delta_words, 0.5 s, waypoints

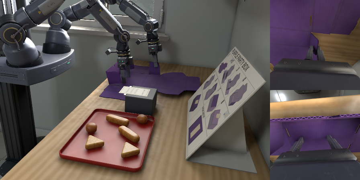R -28 421 1196, 13 99 -3, 21 0 98, 85. L 142 376 1326, 20 98 -5, 22 0 98, 13. Base. Camera 437, 2 38 93, 100 -5 0

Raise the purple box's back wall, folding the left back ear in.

R left 1 down 9 near 2 tipaway 0 open 1 L left 23 up 11 away 8 tipnear 4 tipright 19 close 5 B500500500
